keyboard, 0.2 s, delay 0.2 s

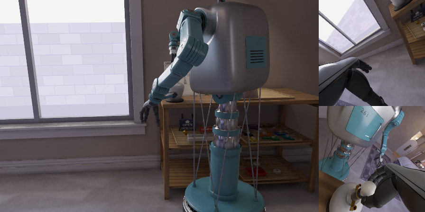R 103 106 1735, 0 100 0, -18 0 -98, 40, tips 15 17 125, 24 72 126, 6 72 126. L -49 358 1219, 0 100 0, 64 0 -77, 96, tips 15 12 123, 21 -106 124, 4 -106 125. Base. Camera 1097, 0 22 98, 100 2 0

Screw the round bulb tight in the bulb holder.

R> a1 e7 x18 thumb 1 9 -2 index -1 -5 -2 middle 0 -4 -1
